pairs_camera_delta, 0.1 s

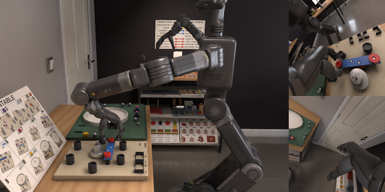R 148 -318 1691, -1 96 28, -97 -8 23, 96, tips 15 -12 123, 21 106 124, 4 106 125, -13 107 122, -28 104 102. L -136 173 1012, -1 96 28, -94 9 -33, 40, tips 15 -19 124, 23 -74 125, 7 -74 125, -10 -41 65, -21 -39 60. Base. Camera 524, 1 -96 -28

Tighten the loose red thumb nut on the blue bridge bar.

R: position x=+0 y=+0 z=+0 rotation rx=+0.0 ry=+0.0 rz=+0.1 | L: position x=+0 y=-1 z=+0 rotation rx=+0.2 ry=-13.1 rz=-3.9 grip=+1 thumb thumb_x=-1 thumb_y=+0 thumb_z=+0 middle middle_x=+0 middle_y=+0 middle_z=+0 ring ring_x=+0 ring_y=+0 ring_z=+0 little little_x=+1 little_y=+0 little_z=-1
